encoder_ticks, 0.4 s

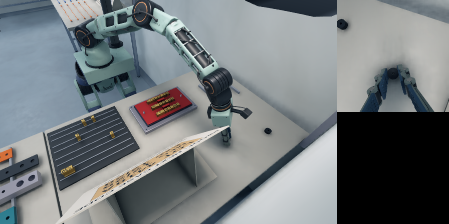R joints -33 63 -34 55 46 54 140, 733 270 16, 28 21 -94, 61 -79 0, 24. Torso joints 313. Base. Camera 920 -140 618, -54 36 -76, 54 84 1
1668,2765,1656,2668,2574,2662,3638,24,313,0,0,2048

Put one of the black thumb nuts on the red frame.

1662,2742,1651,2688,2567,2668,3636,0,313,0,0,2048
